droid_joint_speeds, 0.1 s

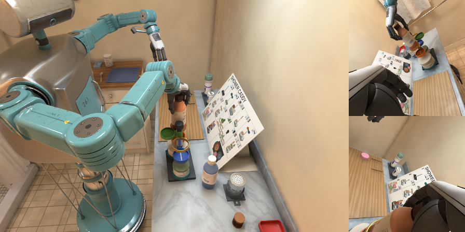R joints 101 38 -90 106 84 -59 24, 481 -67 303, -2 0 -100, 67 74 -1, 49, tips 14 14 124, 21 78 126, 4 78 125. L joints 92 79 -75 114 111 -69 -26, 402 299 321, 0 0 -100, -50 87 1, 37, tips 15 -21 125, 21 -73 126, 4 -73 126. Torso joints 400. Base. Camera 448 -691 787, 2 76 -65, 100 -5 -3

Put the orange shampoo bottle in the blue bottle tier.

[-0.05, 0.00, -0.02, 0.00, -0.06, 0.04, 0.01, 0.64, 0.000, 0.000, 0.000, 0.000, 0.000, 0.000, 0.000, 0.000, 0.000, 0.00, 0.00, 0.00, 0.00, 0.00, 0.00, 0.00, 0.61, 0.000, 0.000, 0.000, 0.000, 0.000, 0.000, 0.000, 0.000, 0.000, 0.000, 0.000, 0.000, 0.00]
